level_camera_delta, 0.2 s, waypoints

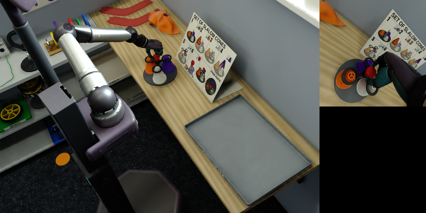R -223 1293 1461, 0 100 0, 91 0 42, 25, tips 16 20 125, 14 74 125, 6 45 69, -10 41 63, -22 41 56. Base. Camera 1434, -12 76 64, 99 16 0

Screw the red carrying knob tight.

R500500500500500500501t489500500i511500500m500500499r500500500l500500500
